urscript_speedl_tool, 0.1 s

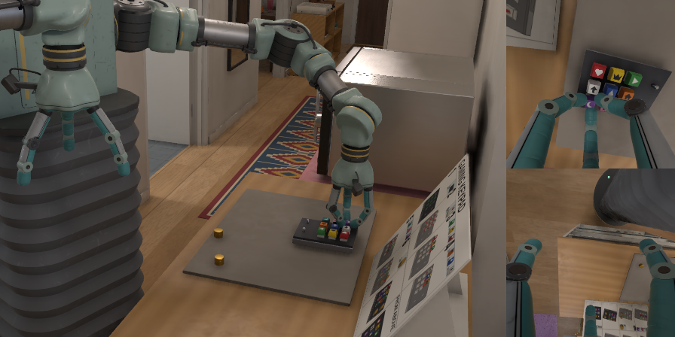R -263 371 893, 0 100 0, 65 0 76, 142, tips 0 -82 147, 71 41 147, -71 41 147. L 234 637 1251, 0 100 0, -89 0 -46, 13, tips 0 15 146, 12 -8 146, -13 -7 146. Base. Camera 690, 1 38 92, 100 -4 0

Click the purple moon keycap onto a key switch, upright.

speedl(in_tool([0.000, 0.000, 0.000, 0.00, 0.00, 0.00]), a=5) # right
rq_move(0) # right
set_thumb([0.000, 0.000, 0.000]) # right
set_index([0.000, 0.000, 0.000]) # right
set_middle([0.000, 0.000, 0.000]) # right
speedl(in_tool([0.005, -0.004, 0.014, -0.19, 0.07, 0.01]), a=5) # left
rq_move(255) # left
set_thumb([0.000, 0.000, 0.000]) # left
set_index([0.000, 0.000, 0.000]) # left
set_middle([0.000, 0.000, 0.000]) # left
set_base([0.000, 0.000, 0.00])
